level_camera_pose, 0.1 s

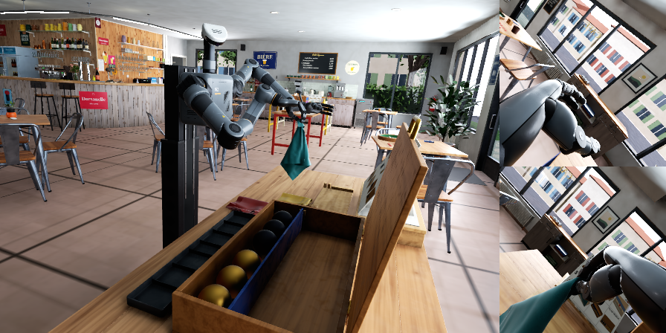R 251 168 1522, 46 87 -19, 87 -48 -8, 0, tips 19 47 120, 25 60 125, 6 54 124, -13 51 121. L 460 130 1885, 52 11 -85, -85 0 -53, 70, tips 17 -4 124, 28 -90 124, 6 -90 124, -16 -90 121. Base. Camera 495, 1 26 97, 100 -6 0
R563542631546587481587452492000t500500500i500500500m500500500r500500500 L615533721552511415415500447070t500500500i500500500m500500500r500500500 B500500500

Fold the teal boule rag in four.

Rt503525485i498476489m500492495
